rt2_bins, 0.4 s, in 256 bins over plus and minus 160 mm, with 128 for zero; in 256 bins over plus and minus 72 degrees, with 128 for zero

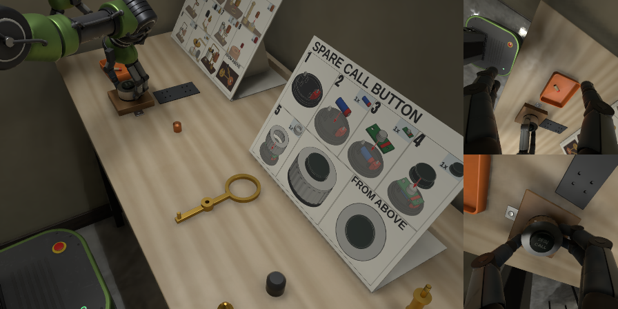R 473 36 43, 0 0 -100, 48 -88 0, 50, tips 0 -33 145, 12 35 146, -12 34 146. L 416 249 117, 0 0 -100, 94 35 0, 126, tips 0 75 145, 12 -74 147, -12 -74 147. Base. Camera 202 -907 683, 39 62 -68, 84 -54 0

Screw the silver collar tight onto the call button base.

0 128 128 128 128 128 130 183 128 128 128 128 128 128 128 128 128 128 128 128 128 128 128 0 128 128 128 128 128 128 128 128 128 128 128 128
